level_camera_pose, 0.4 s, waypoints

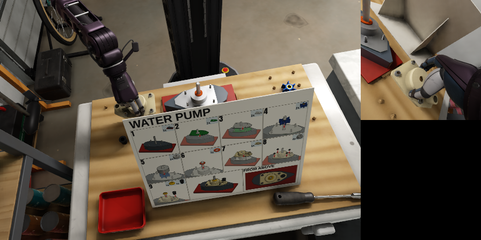R -205 628 391, 0 100 0, 39 0 -92, 54, tips 13 5 105, 20 72 105, 5 72 106, -8 36 47, -19 35 43. Base. Camera 737, -10 88 46, 99 11 0
R449657348500600500539500408054t500500500i500500500m500500500r500500500l500500500 B500500500

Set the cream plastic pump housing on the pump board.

R442673346500600500539500408037t503542488i498479497m500479494r499500501l501500501
